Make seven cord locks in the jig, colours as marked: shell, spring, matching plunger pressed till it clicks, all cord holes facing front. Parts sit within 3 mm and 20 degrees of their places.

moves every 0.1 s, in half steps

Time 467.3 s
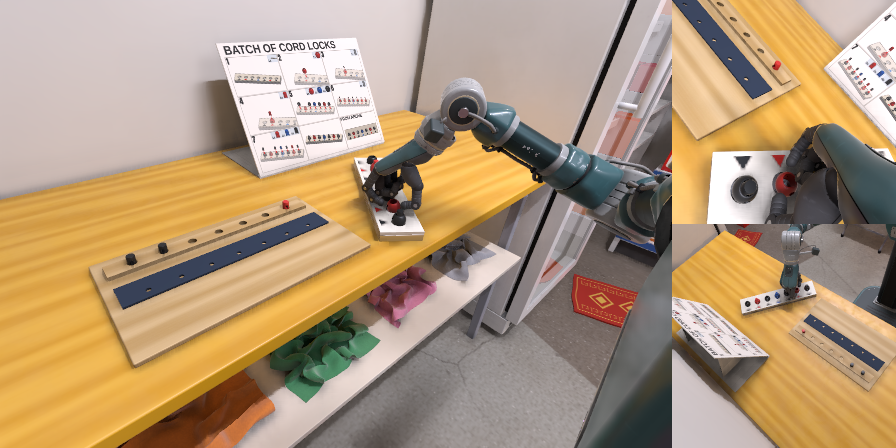C532 R527584405506599487412512546019t517523606i517571607m506543574r490540565l478540558e619565381

R500476500
R498460499498502499500l500499501
R496448498
R496456498
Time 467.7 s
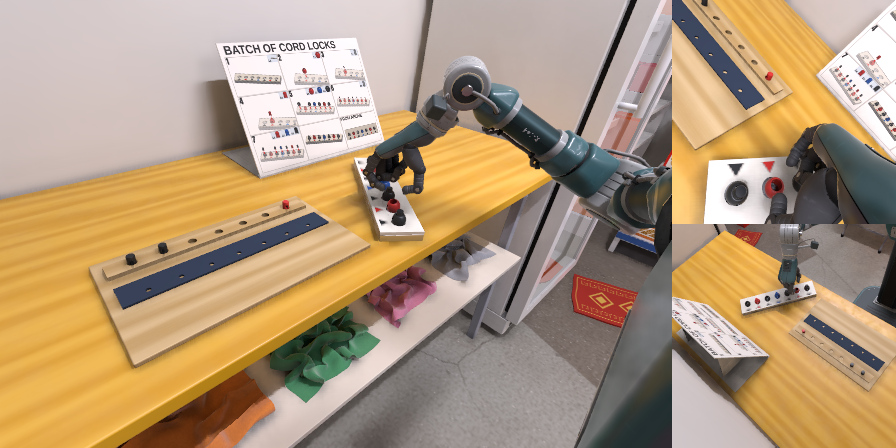C532 R527575405506599486412512547019t517523606i517571607m506543574r490540566l478539559e616562383

R499476497498500499500
R499498497l501500500
R498512499
R501512498
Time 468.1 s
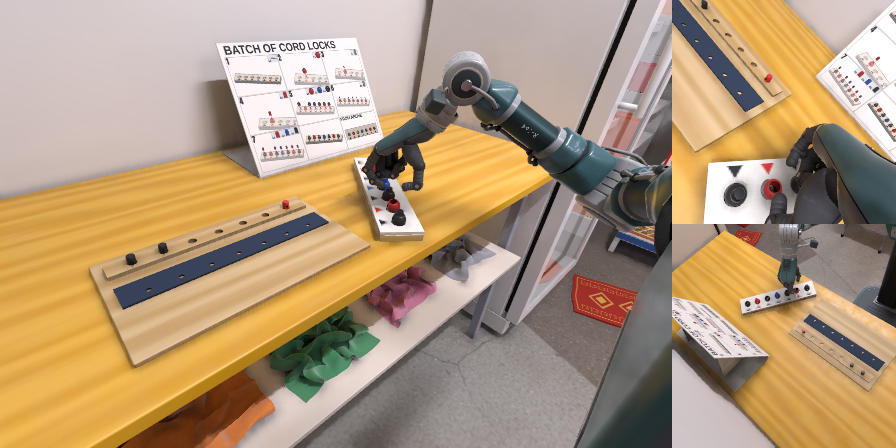C532 R527575405507599485412513547019t517523606i517571607m506543574r490540566l479539559e615562384

hold
hold
hold
R501502498506502496500t500499500
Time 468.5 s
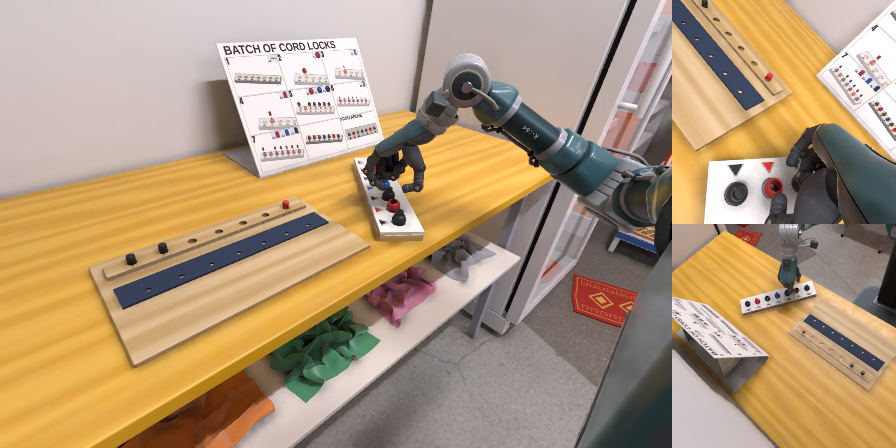C532 R527576405507599486413513547019t517523606i517571607m506543574r490540566l479539559e616562384

R503504499514504493500
R503504499522506490500e497500501
R502506496527508488500
R500506496530508487500
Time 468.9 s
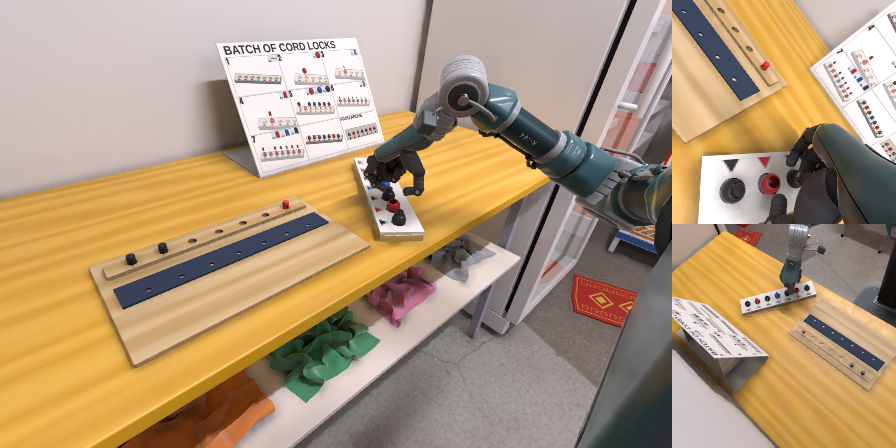C532 R528577406515599502416512553020t517522606i517571607m506543574r490540566l479539559e615562384

R501506498531508485500
R501506498532508486500e492492508
R502508496532508488500e496484509
R502510496530508487500e493482510
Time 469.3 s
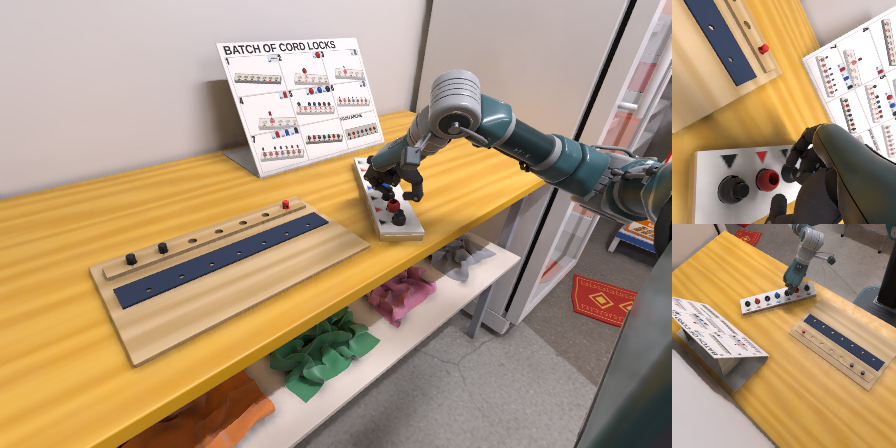C532 R529579407526594523421507561020t517522606i517571607m506543574r490540566l479539559e613560386

R501512498528508486500e487486510
R499516497525506489500e489496506
R498522495518504493500e492500503
R500518496511502496500e499496502
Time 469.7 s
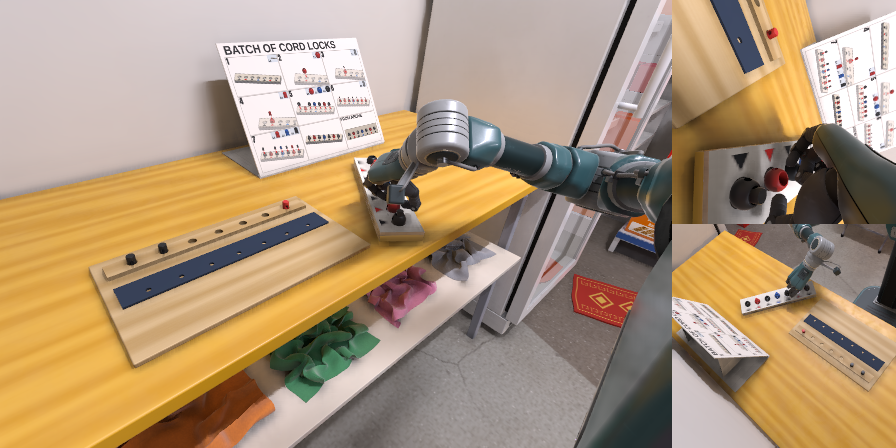C532 R529583407534587537424502565020t517522606i517571607m506543574r490540566l479539559e610559387

R501512498e504488502
R501510498e508488501
R501510498e508488501
hold
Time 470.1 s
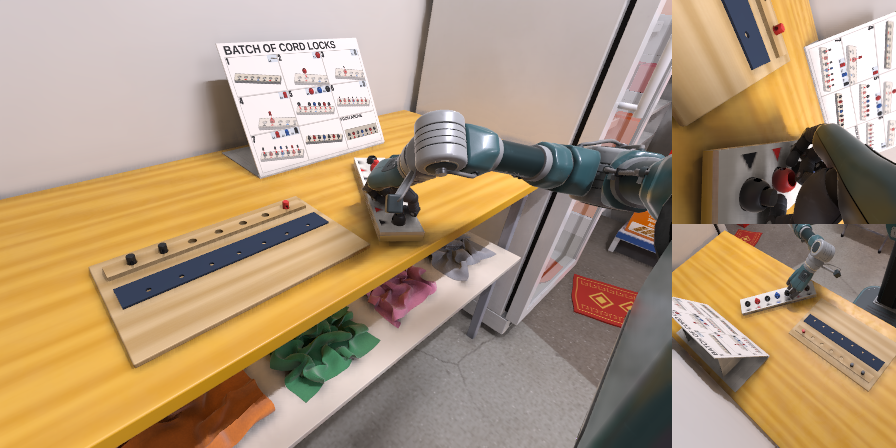C532 R529585407534586537424502565020t517522606i517571607m506543574r490540566l479539559e611556388

hold
hold
Rt500505500i500496500
hold
Ri500496500
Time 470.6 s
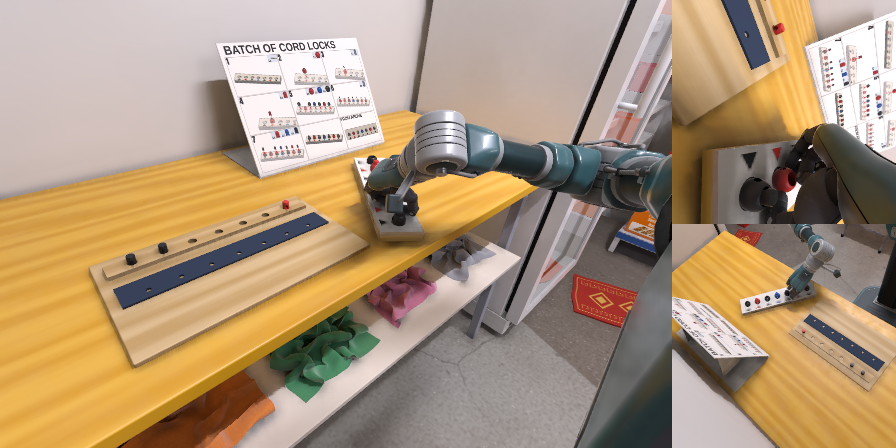C532 R529585407534586537424502565015t517526606i517568607m506543574r490540566l479539559e611556388

Rt500502500i500496501
Ri500496501
Rt500502500i500495500
Rt500499500i500499500
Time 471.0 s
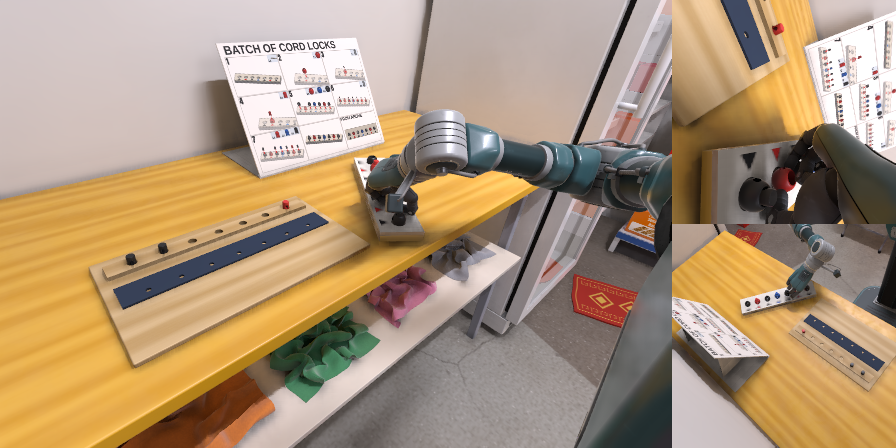C532 R529585407534586537424502565012t517527607i517565608m506543574r490540566l479539559e611556388

Rt500501499i500498499m500500499r500500499l500500499
Rt500503498i500497498m500500497r500500497l500500497
hold
Ri501496499m500500497r500500497
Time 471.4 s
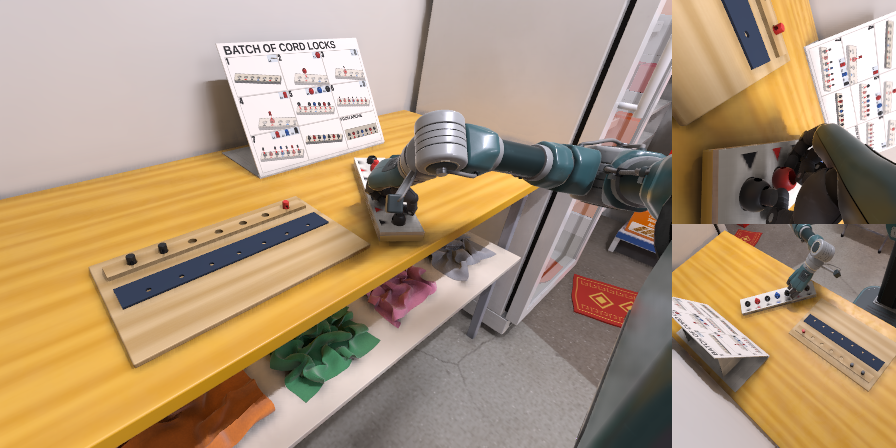C532 R529585407534586537424502565010t517529606i518564607m506543571r490540563l479539557e611556388

Rt500501500i500497500m500500497r500500497l500501498
Rm500500497
Rr500501498
hold
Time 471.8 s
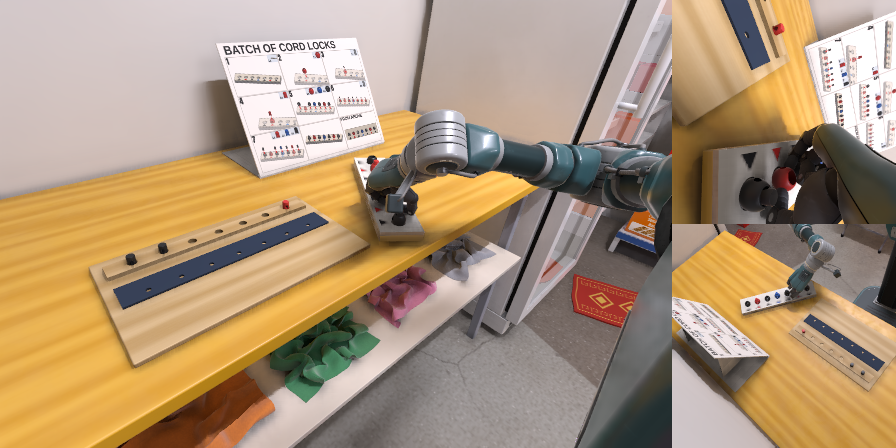C532 R529585407534586537424502565010t517529606i518564608m506543568r490541560l478540555e611556388

R501494498m500501499
R501480498t500502499r500501499l500500499e501478507
R498462499503500497500t500501499i501496498m500501498e490468513
R498448499508500492500i501497498m500500499e482468516
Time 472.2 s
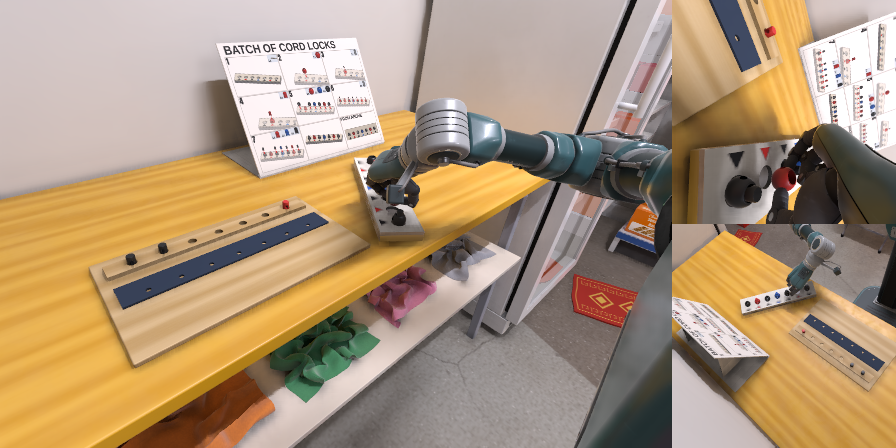C532 R529579407535585539424502565011t517529606i518564608m506544567r490542560l478540554e611553390

R496452498512500483500e465470520
R496466498517502477500m500499501r500500501e456476520
R496474498520502474500i500497499l501500501e457480518
R497476497521500472500e456476516
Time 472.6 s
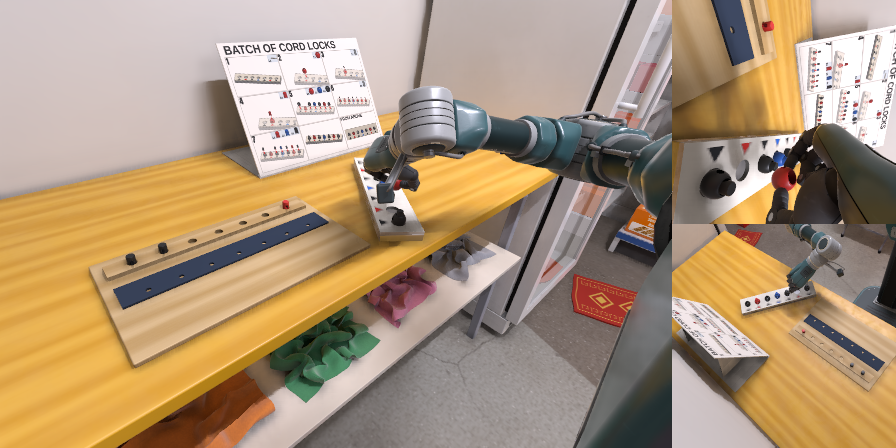C532 R529572408549572548425507566010t517529606i518565608m506544567r490542560l479540554e602547394

R494476493521498472500e457454518
R494480493519500476500e463420521
R495482496519500478500e462392518
R497482497517500477500e453380508
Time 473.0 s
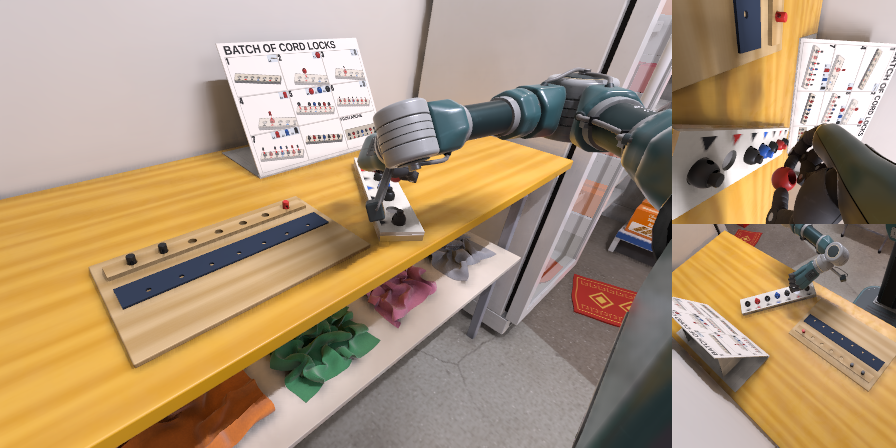C532 R528567408561554558426511567010t517529606i518565608m506543568r490542561l479540555e592531398

R497480497520502474500t500501500i501496499e442378499
R495480498521500472500r500500499l500500499e432390490
R496480500521500472500t500502499i501496498m500501499r500500498e430406480
R494478499521502472500m500501498l500501498e424414473
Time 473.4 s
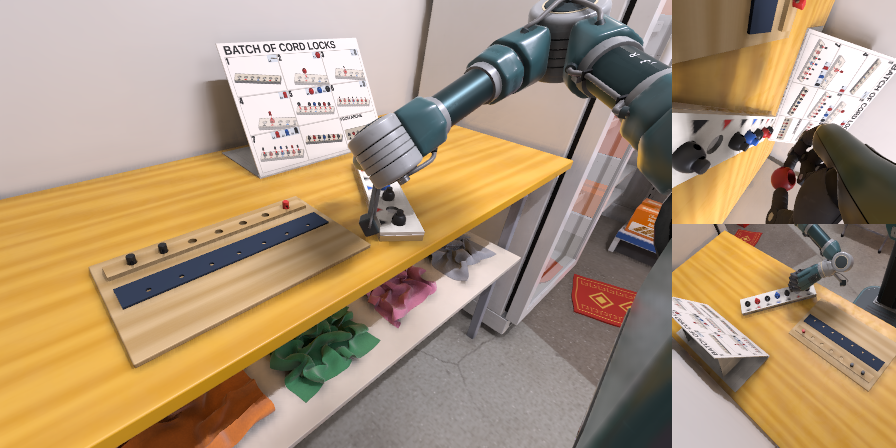C532 R528562408570531565429515569011t518529606i518564608m506544567r490542559l479540554e577507396

R491482496520502474500e422430468
R488484497516500479500e438452473
R488486497511500485500m500500499r499500499e457468479
R492492499502498490500t499500500i500497499m500499500r499500500
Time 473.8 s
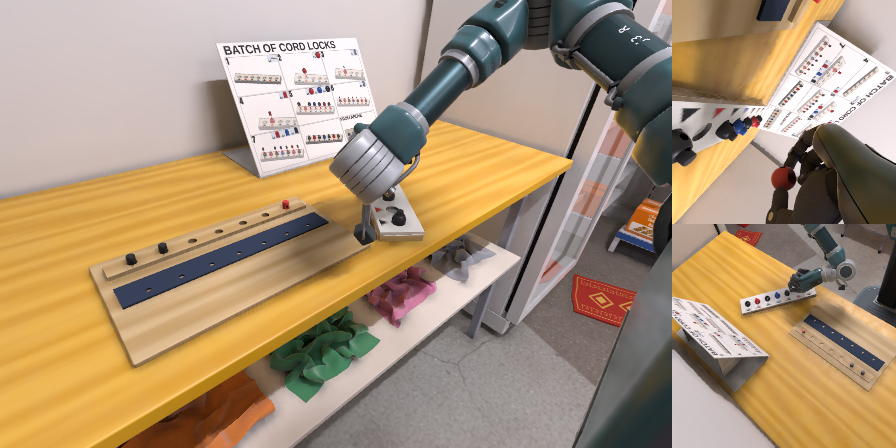C532 R525558408573513567432518571011t518529606i518564607m506544565r490542558l479541553e564495390

R496498498493494490500m500500501r500500501l500499501
R501500498483490488500m500500502
R502500496479488484500t500501499m500500502
R499498497478488481500
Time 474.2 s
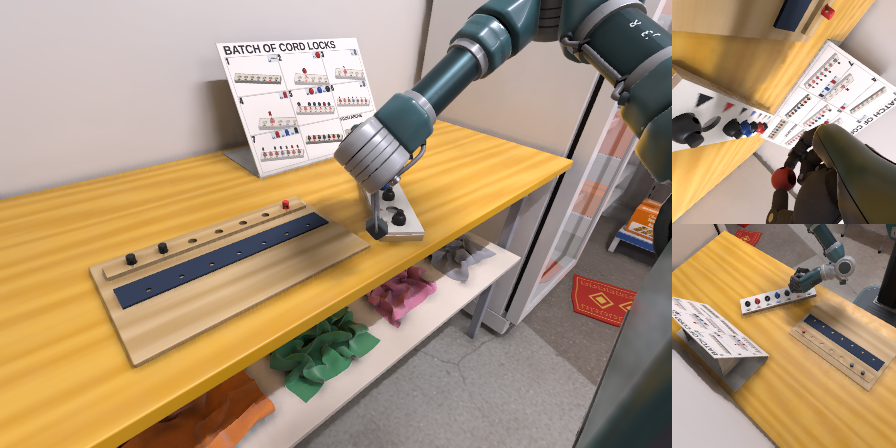C532 R525558408570514570430534563011t517528607i518564608m506544567r490542559l478540554e566493389

R498500499478486481500
R501500498477486483500
R502498496477488483500
R500498496478488481500
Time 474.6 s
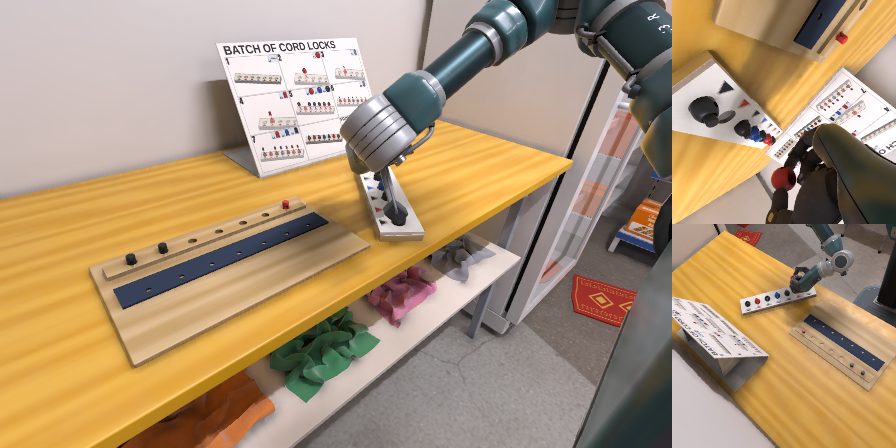C532 R525558409565518574430553548011t517528606i518564608m506544568r490542559l478540554e572490389

R499498497478486481500
R501498498482488486500
R503498499487492490500
R501498498
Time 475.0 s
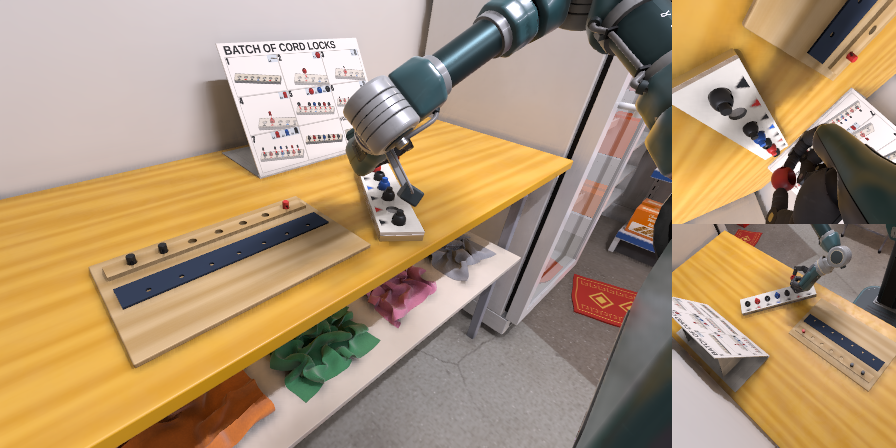C532 R525558409561520577433565536011t517528606i518564608m506544568r490542559l478540554e576489389

hold
hold
R499498497505504504500
R499500497509506508500
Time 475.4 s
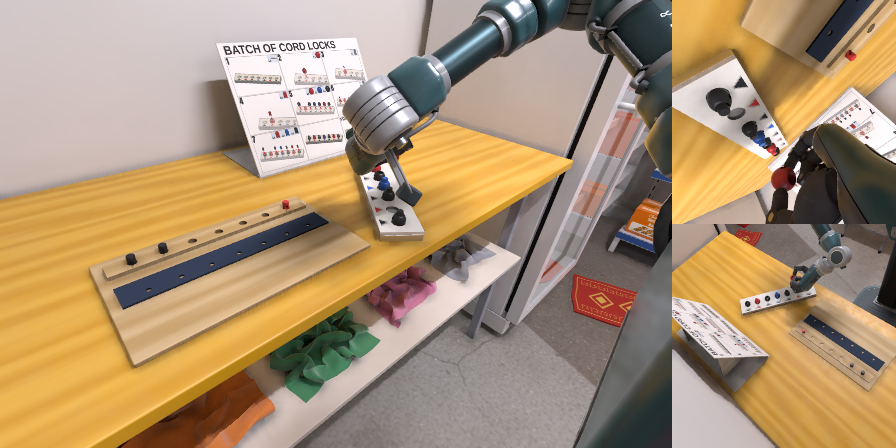C532 R525558409562520576432563538011t517528606i518564608m506544568r490542559l478540554e576489389

R499500497516508514500
R499498497521512516500
R501498498523514517500
R501500498522514519500
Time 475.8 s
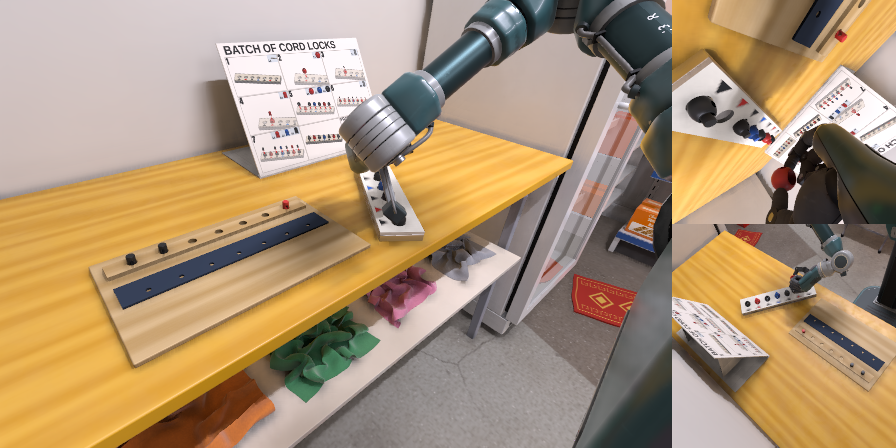C532 R525558409566517573430548553011t517528606i518564608m506544568r490542559l478540554e572490389

R501500498522512519500
R499498497525512518500
R500500496525514518500
R500500496522514519500
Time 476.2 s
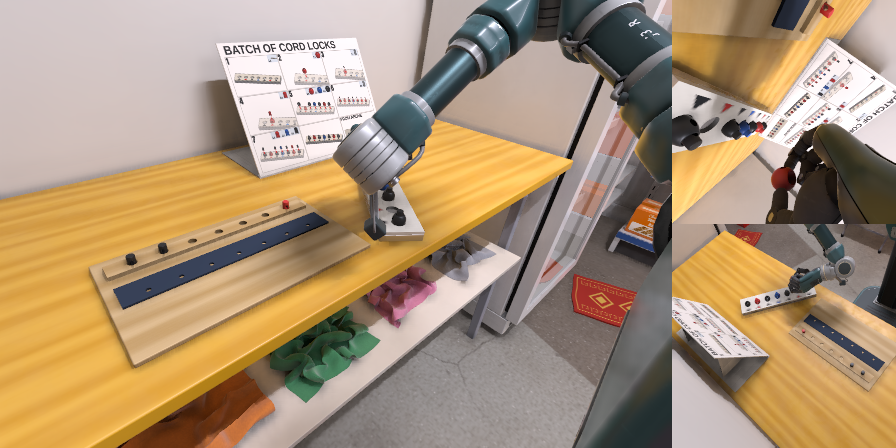C532 R525558409571514569430527567011t517528606i518564608m506544568r490542559l478540554e566493389

R502498496518510514500
R504498495513506510500
R508504492502504510500
R511510490492502514500
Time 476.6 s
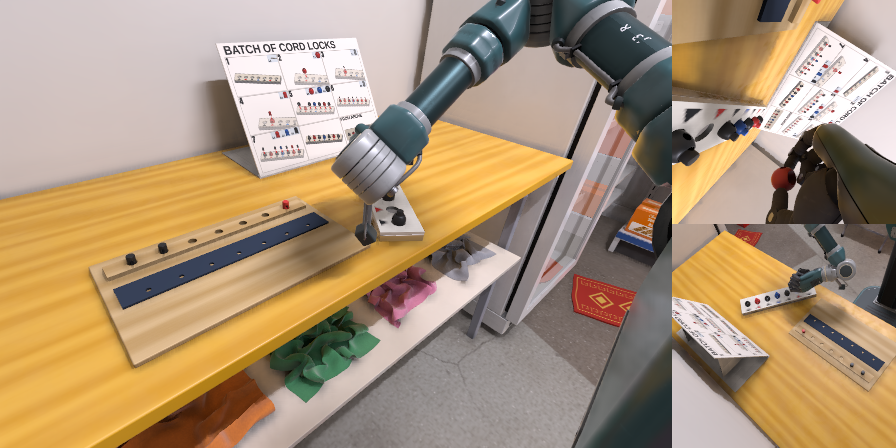C532 R526559408573517566432517571011t517528606i518564608m506544568r490542559l478540554e564495389

R512512492482500521500
R511512496477500527500
R506514496476502529500
R504514495476502529500
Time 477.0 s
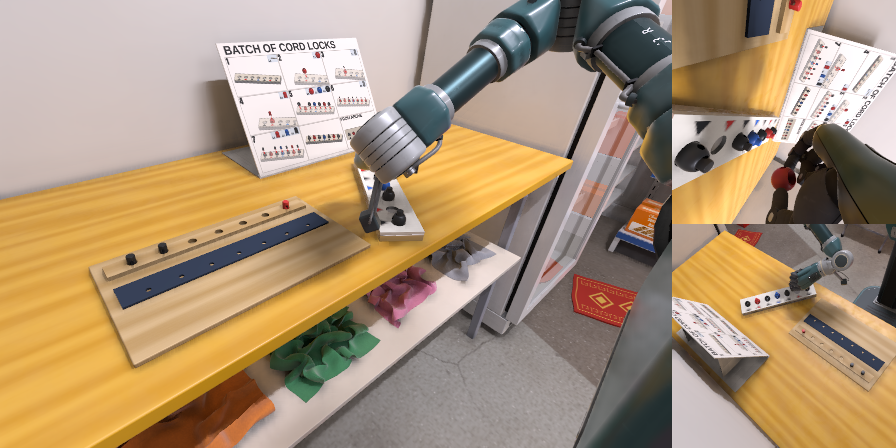C532 R528563407568541561429515569011t517528606i518564608m506544568r490542559l478540554e575496392

R503514497476500529500
R505516498476500529500
R505518498476500531500
R503518497476500531500
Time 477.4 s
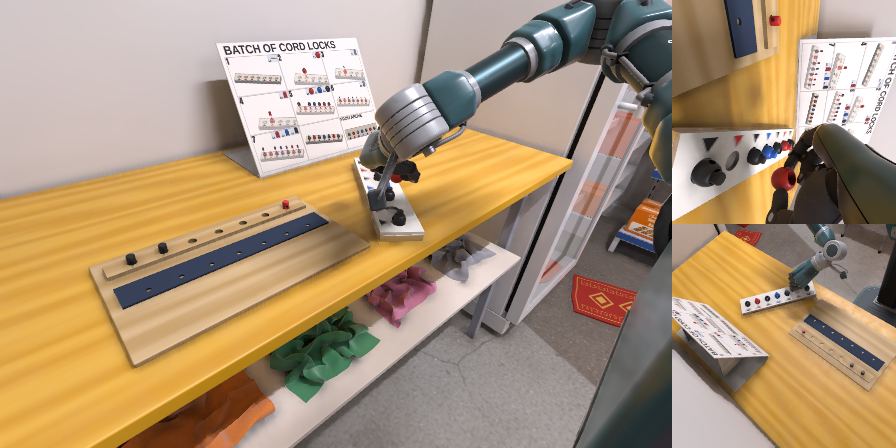C532 R529568407555566551426510567011t517528606i518564608m506544568r490542559l478540554e589500394

R503516499476500529500
R503518499476500529500
R503520499476500529500
R503524499477500527500
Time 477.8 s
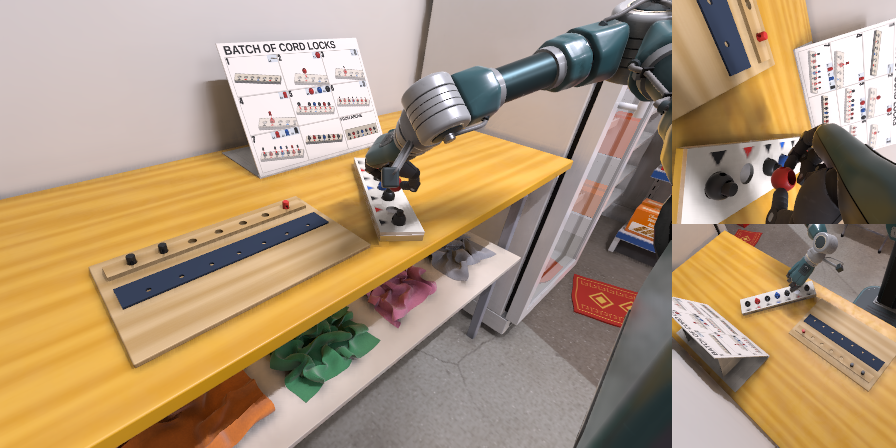C532 R528573406539584537424506565011t517528606i518564608m506544568r490542559l478540554e604507393

R503530499486500518500
R503532499
R502522496499500502500e504522502
hold
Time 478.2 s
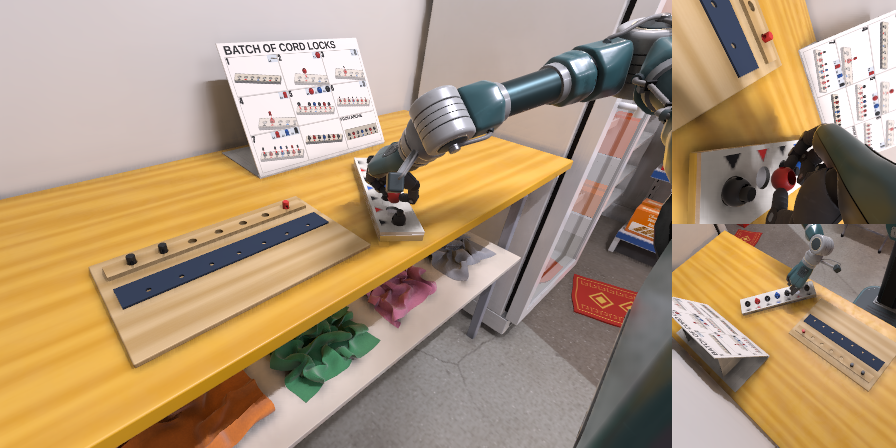C532 R529579406534588533424505565011t517528606i518564608m506544568r490542559l478540554e609512393

hold
hold
R501498498498500505500
R501498498496500509500
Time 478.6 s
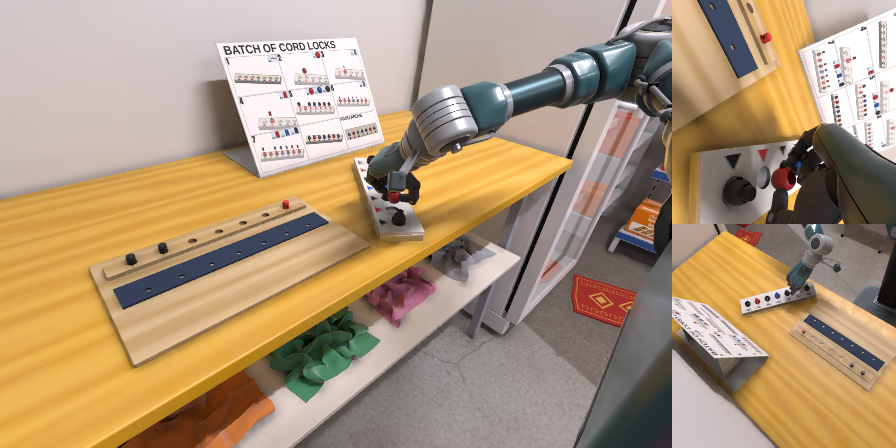C532 R529579406532589532424504565011t517528606i518564608m506544568r490542559l478540554e610513393

R501498498494500513500
R501498498494500515500
R503498499491502516500
R503498499491502516500
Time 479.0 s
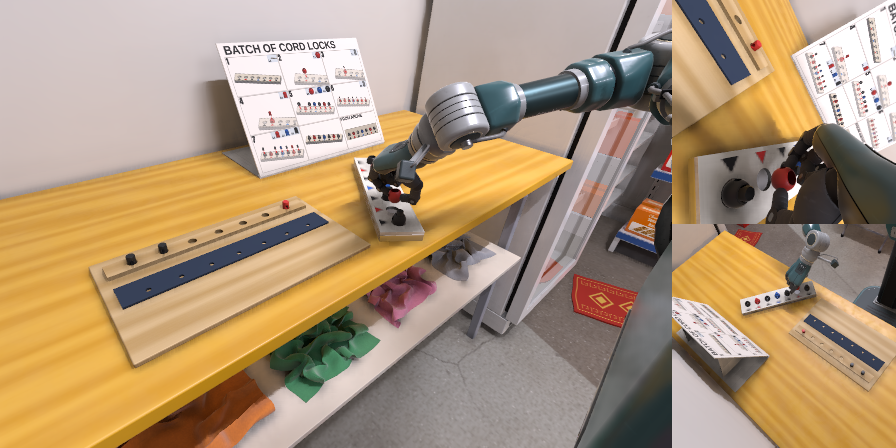C532 R529579406522594526424499566011t517528606i518564608m506544568r490542559l478540554e616516391

R501500498491500516500
R501500498493500516500
R503500499493500516500
R503500497492500514500
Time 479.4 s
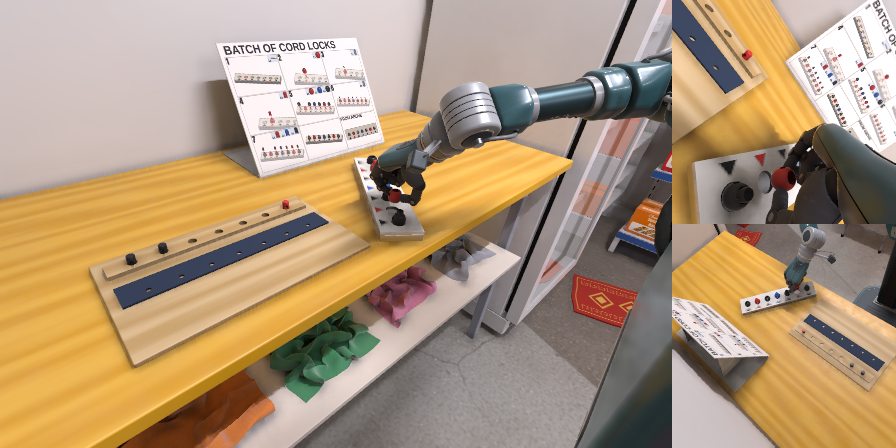C532 R529579406511597521425495566011t517528606i518564608m506544568r490542559l478540554e623519388

R502500496493500512500
R499500497494500513500
hold
hold
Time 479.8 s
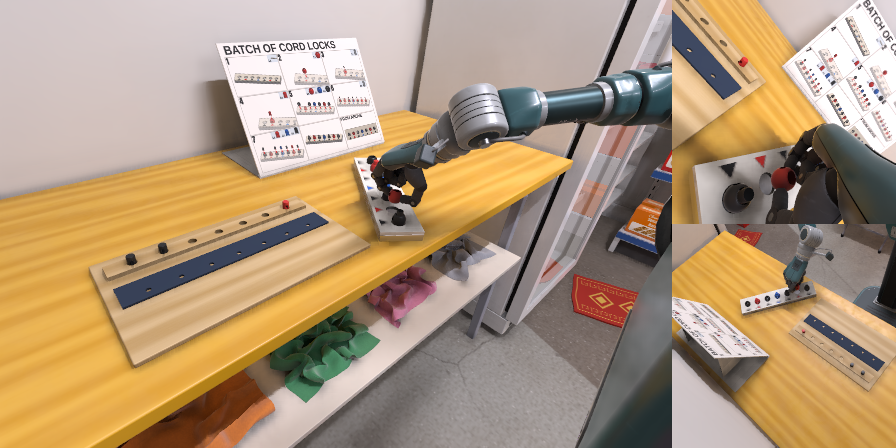C532 R528579406504598517425492566011t517528606i518564608m506544568r490542559l478540554e627521386

R499502497502500496500
R499506497505500493500
R499506497508500491500
R500506496509500489500
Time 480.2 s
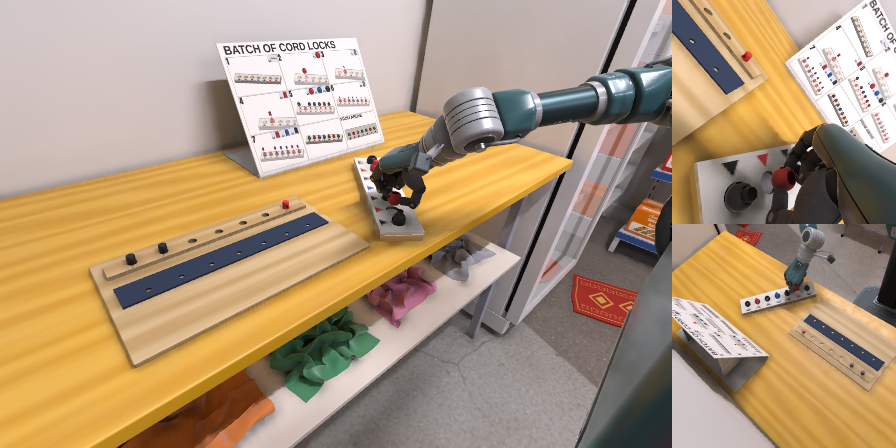C532 R528581406510597521425493566011t517528606i518564608m506544568r490542559l478540554e625521387

R500508496508500491500
R499506497506500492500
R501502498504500495500
hold
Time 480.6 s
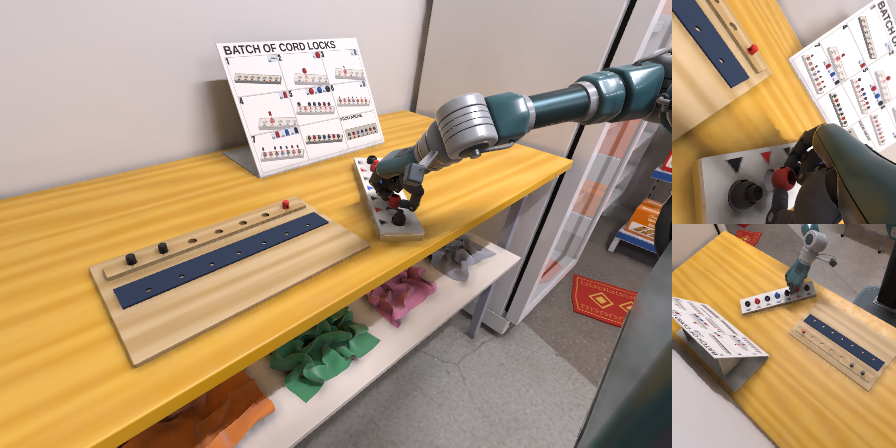C532 R529582406514596525425494565011t517528606i518564608m506544568r490542559l478540554e621520389

hold
hold
R499504497
R496508498
R496510498
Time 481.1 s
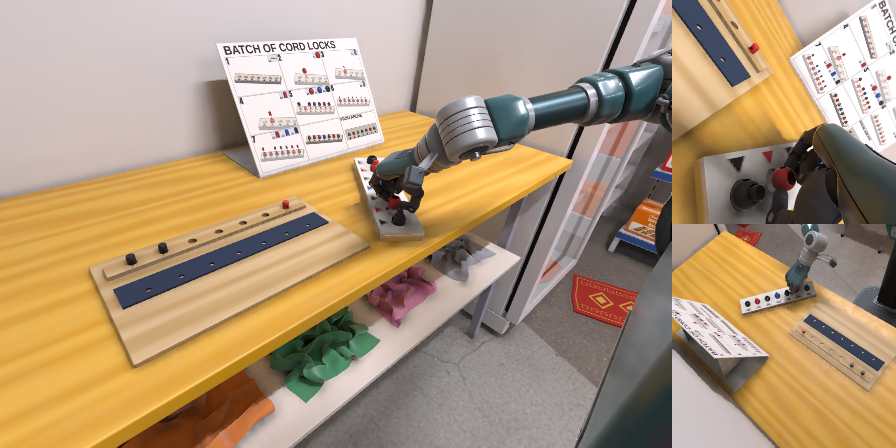C532 R528583406514596525425494565011t517528606i518564608m506544568r490542559l478540554e621520389

R497508497
R500504496
hold
hold
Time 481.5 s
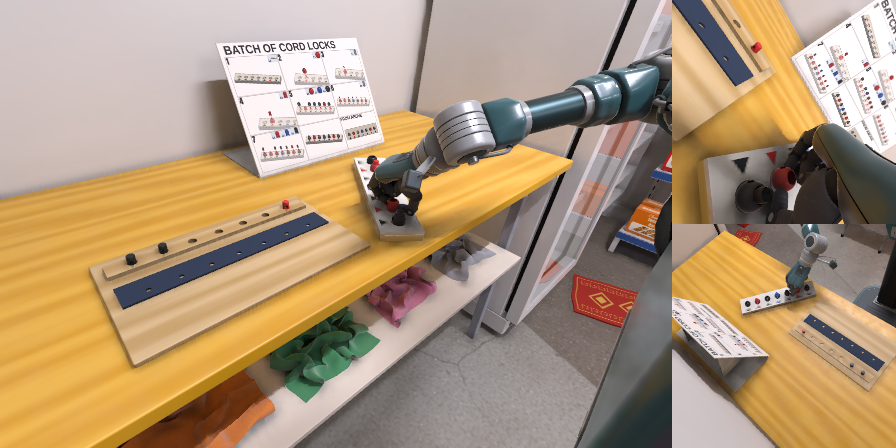C532 R528584406514596525425494565011t517528606i518564608m506544568r490542559l478540554e621520389

hold
R501502498
R501508498
R501510498
hold
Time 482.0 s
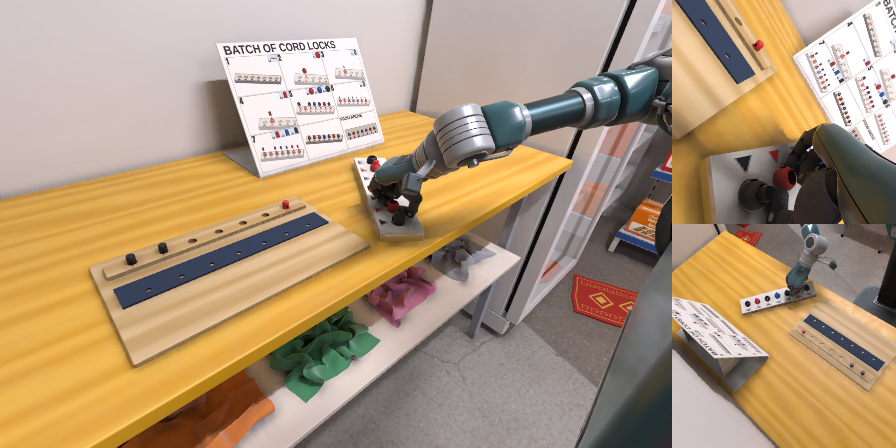C532 R528585406514596525425494565011t517529606i518564608m506544568r490542559l478540554e620520389

R501498498
hold
hold
hold
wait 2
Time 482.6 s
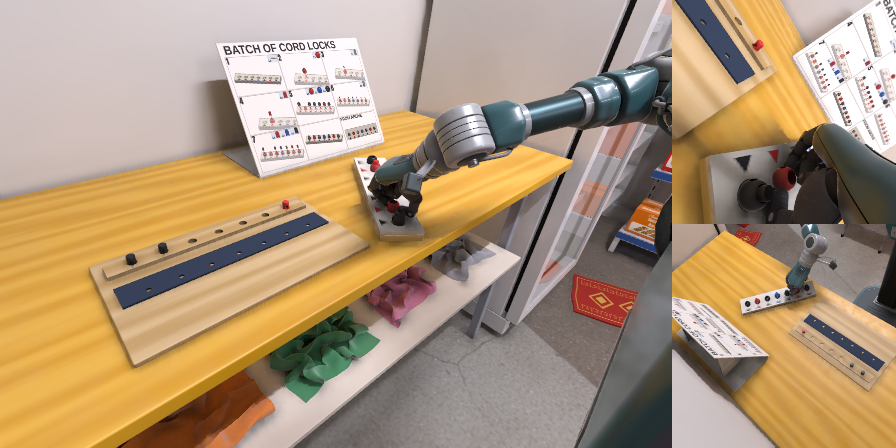C532 R528585406514596525425494565011t517529606i518564608m506544568r490542559l478540554e621520389

Ri500498500
Ri500499500
Rt500499500i500501500
Rt500498500i500502499
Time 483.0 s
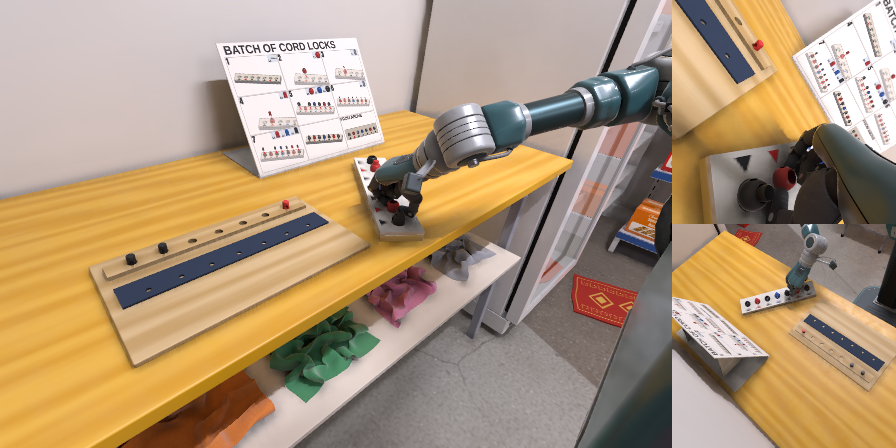C532 R528585406514596525425494565012t517528606i517566608m506544568r490542559l478540554e621520389

Rt500497500i500502499
Rt500496501i500503500
Rt499496500
Rt499496500
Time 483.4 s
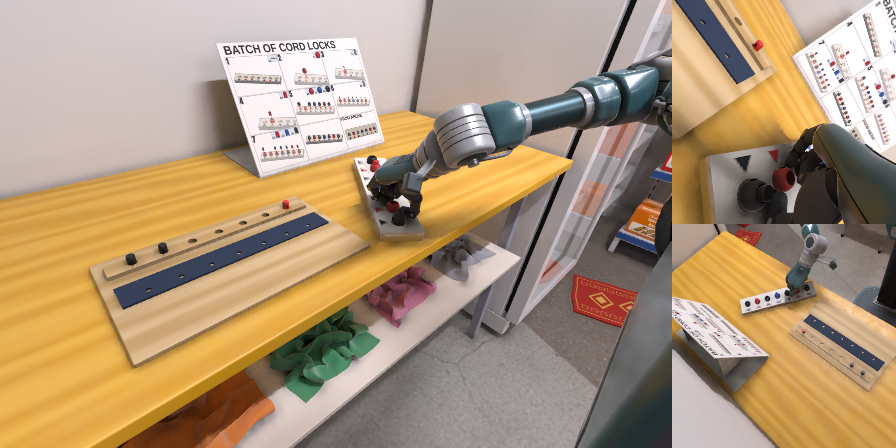C532 R528585406514596525425494565017t517524606i517569608m506544568r490542559l478540554e621520389

hold
R501498498t500500501i499501500m500500501r500500501l500500501
R501492498t500501500m500500502
R501480498i500501500r500499501
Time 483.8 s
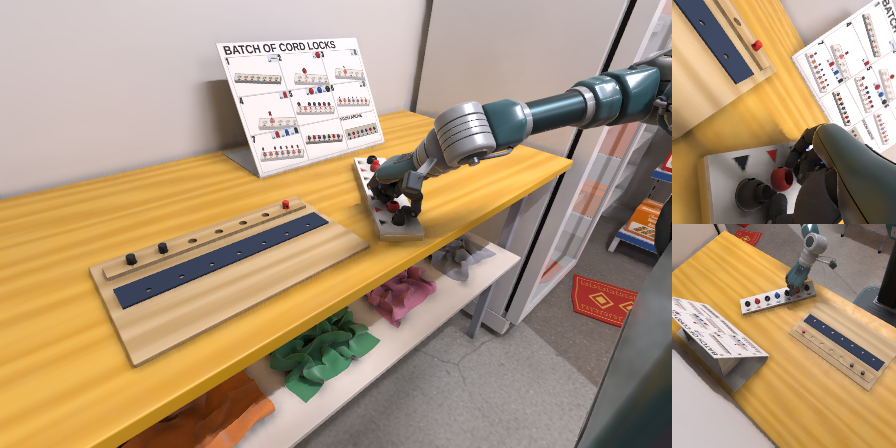C532 R529584406514596525425494565019t517523606i517570608m506544569r490542560l478540555e621520389

R501468498495500502500m500500503r500499503l500500502
R500454500486500507500m500500503r500498503
R499444502479498513500m500500504r500499503
R501442503474498515500r500500502l500500502
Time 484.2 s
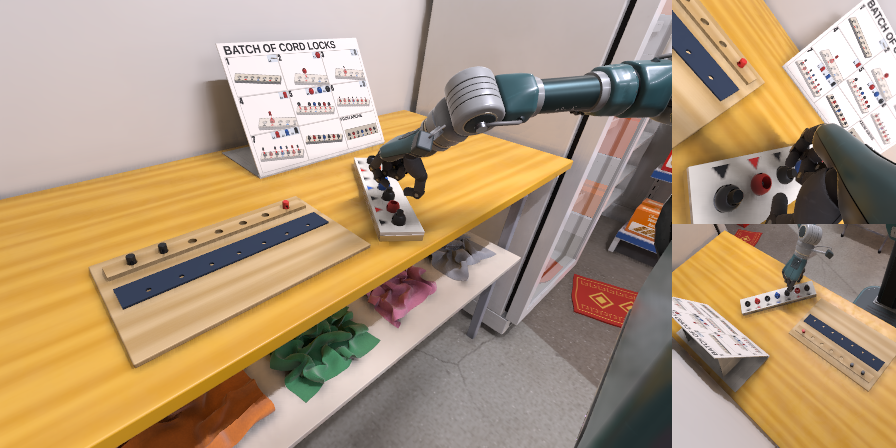C532 R528574406508599514424497565018t517523606i517570608m506544573r490540564l478540556e626520386

R501452503475498513500r500500502
R499470502483498510500m500500501r500500502
R500490500488500508500l501499502
R501506498491500505500
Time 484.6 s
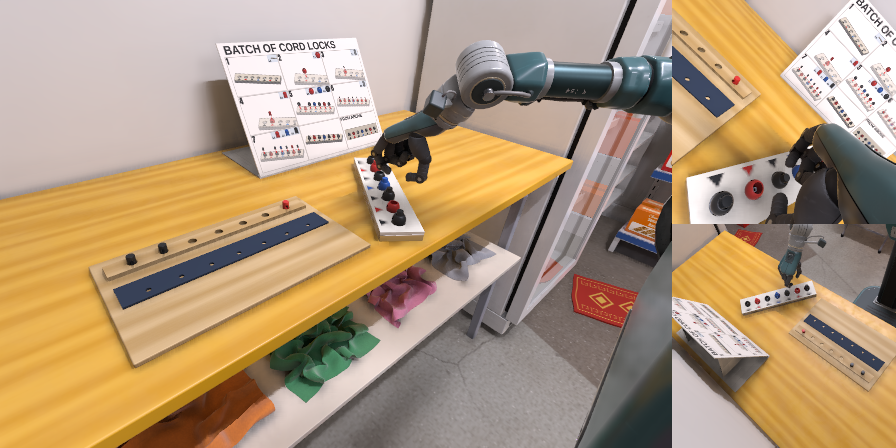C532 R528569406500600501424500565018t517523606i517570608m506544574r490540566l478540559e630521384

R501512498
R501508498
hold
hold
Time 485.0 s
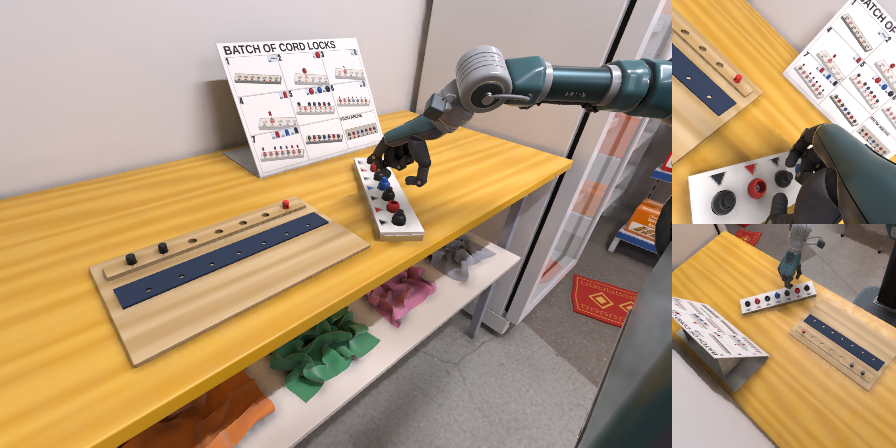C532 R528571406500600500424500565018t517523606i517570608m506544574r490540566l479539559e630522384

R488500493t500502501i500497500
R471500487t500501500i500499499
R442498477t500503500i500496499m500500498r500500499l500500499
R420496469500502500500t501503500i500498500m500500501r499500500l500500501e423458536
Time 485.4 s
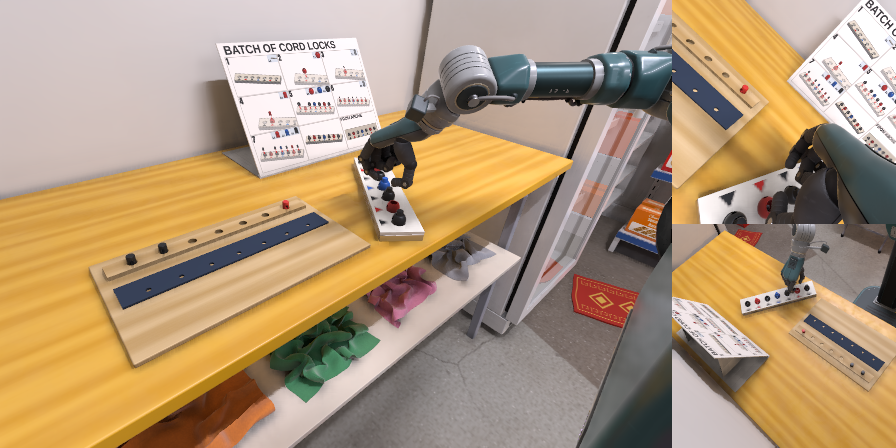C532 R519571403500600499424501565015t517525606i517567607m506544573r490540565l479539559e624519387

R409496464500504500500t500501500i500498500m500500499l500500499
R409494464502504501500m500500501r500500501l500500501
R408498462502504501500i500499500
R405498458500504500500t500503499i500496499m500500498r500501498l500500499
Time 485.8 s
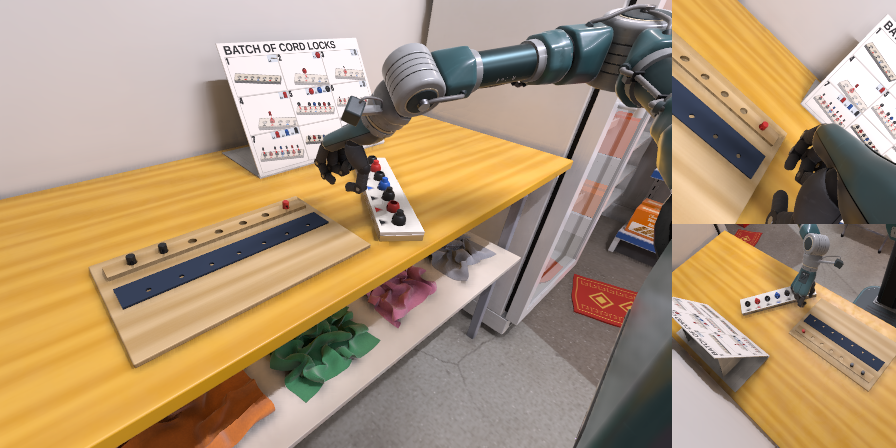C532 R499570396501600500426500567014t517526606i517566607m506544574r490540566l478539560e601510394

R401500457500504500500t500501500i500499500m500500501r500501500l501500500e390472511
R403502458t501503499i501497499m500500499r500500499l501500499e390478502
R404504460502504501500t501500501i500502501m500500502r500500501l500500501e392490497
R405506463e397492490
